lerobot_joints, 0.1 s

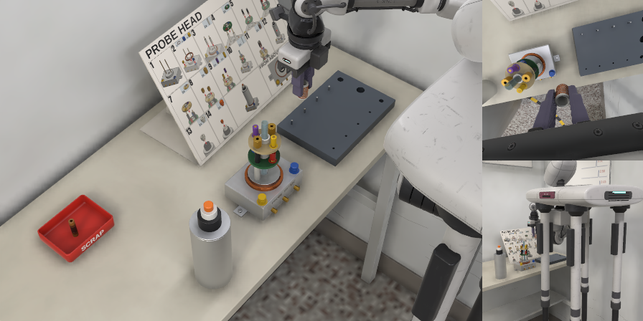R joints 76 108 -70 125 -64 96 47, 591 -55 256, 0 -1 -100, 11 -99 1, 20. Torso joints 687. Base. Camera -97 766 1258, 48 -45 -76, -70 -72 -1
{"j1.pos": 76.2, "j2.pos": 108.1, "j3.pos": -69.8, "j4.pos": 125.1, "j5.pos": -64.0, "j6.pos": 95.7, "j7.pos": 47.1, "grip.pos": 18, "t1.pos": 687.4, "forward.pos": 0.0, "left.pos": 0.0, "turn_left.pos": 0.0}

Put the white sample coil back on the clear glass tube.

{"j1.pos": 68.6, "j2.pos": 111.2, "j3.pos": -70.3, "j4.pos": 124.4, "j5.pos": -61.8, "j6.pos": 93.4, "j7.pos": 53.9, "grip.pos": 13, "t1.pos": 687.3, "forward.pos": 0.0, "left.pos": 0.0, "turn_left.pos": 0.0}
